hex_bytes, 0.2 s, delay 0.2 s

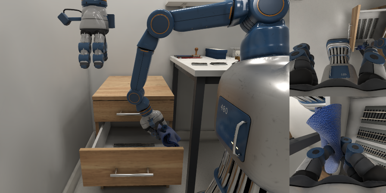R 71 420 788, 50 86 2, -86 50 -2, 2, tips 0 -15 117, 18 9 120, -13 11 121. L -120 43 487, 0 100 0, -3 0 100, 115, tips 0 72 116, 15 -71 117, -15 -71 117. Camera 563, 0 29 96, 100 0 0

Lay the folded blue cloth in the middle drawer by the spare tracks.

80097E84677C8087F5FFF800800800800800800800800800800800800800800800000800800800800800800800800800
